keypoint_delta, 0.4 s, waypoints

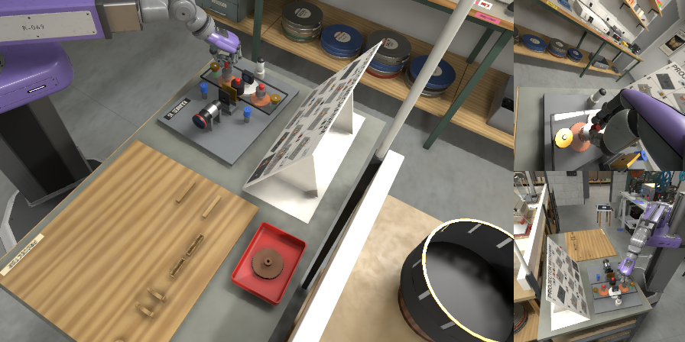R -43 745 885, 0 100 0, 98 0 18, 9, tips 15 35 122, 24 59 122, 6 59 123, -8 30 73, -18 31 66. Base. Camera 842, 5 83 56, 100 -6 0

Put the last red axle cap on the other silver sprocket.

R503504498507500501489500499t500505498i499497500m500497499r500499495l501500497 B500500500
